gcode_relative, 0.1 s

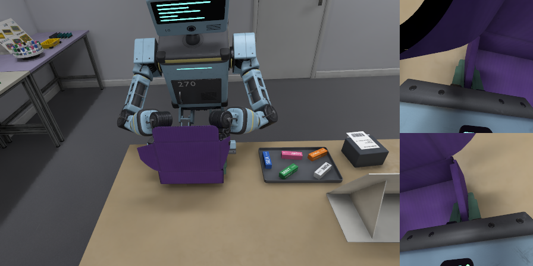R 615 -119 52, 48 -2 -88, 0 -100 2, 9. L 619 121 51, 48 0 -87, -1 -100 -1, 9. Base. Camera 1340 112 782, -80 -7 -60, -4 100 -6

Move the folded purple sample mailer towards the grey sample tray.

T1 G91 G1 X0.0 Y0.0 Z0.0 A0.0 B0.0 C0.0 S0.0
T2 G91 G1 X0.0 Y0.0 Z0.0 A0.0 B0.0 C0.0 S0.1
M100 (base) 3.5 13.1 0.0
